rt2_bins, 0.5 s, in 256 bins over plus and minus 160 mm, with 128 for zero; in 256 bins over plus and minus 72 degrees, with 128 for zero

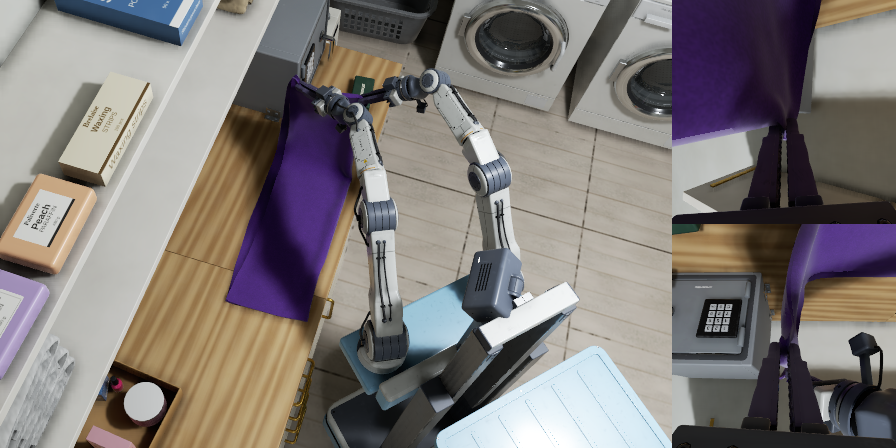R 895 -79 1168, 55 50 -67, -64 77 4, 7. L 1015 60 1163, 91 22 -36, -28 95 -13, 5. Camera -146 737 2822, 38 -29 -88, -48 -87 8

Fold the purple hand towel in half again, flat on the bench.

0 128 128 128 128 128 128 243 128 128 128 128 128 128 255
